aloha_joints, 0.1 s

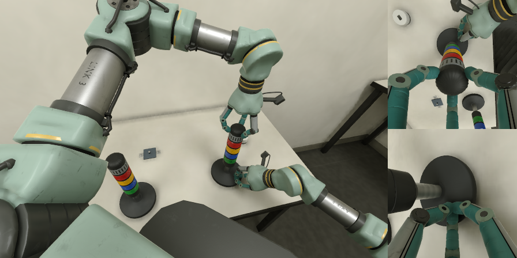R joints 52 28 -78 101 -137 57 -19, 478 38 774, 20 62 -76, -23 -72 -65, 0, tips 0 -5 147, 6 3 146, -4 3 146. L joints 113 23 -111 98 -97 92 -82, 493 88 1017, 0 1 -100, -55 -83 0, 42, tips 0 29 146, 25 -15 146, -25 -15 146. Torso joints 355. Base. Head 28 45. Camera 96 37 1392, 62 33 -71, 47 -88 0
[1.980, 0.394, -1.934, 1.703, -1.694, 1.604, -1.434, 0.30, 0.000, 0.029, 0.146, 0.025, -0.015, 0.146, -0.025, -0.015, 0.146, 0.906, 0.482, -1.362, 1.757, -2.388, 0.992, -0.331, 0.00, 0.000, -0.005, 0.147, 0.006, 0.003, 0.146, -0.004, 0.003, 0.146, 0.355, 0.000, 0.000, 0.000, 0.489, 0.787]

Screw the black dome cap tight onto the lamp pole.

[1.984, 0.399, -1.936, 1.706, -1.688, 1.593, -1.640, 0.20, 0.000, 0.011, 0.140, 0.005, -0.004, 0.136, -0.002, -0.004, 0.136, 0.901, 0.477, -1.367, 1.742, -2.390, 0.989, -0.335, 0.35, 0.000, 0.027, 0.121, -0.030, -0.017, 0.108, 0.033, -0.019, 0.107, 0.355, 0.000, 0.000, 0.000, 0.488, 0.787]
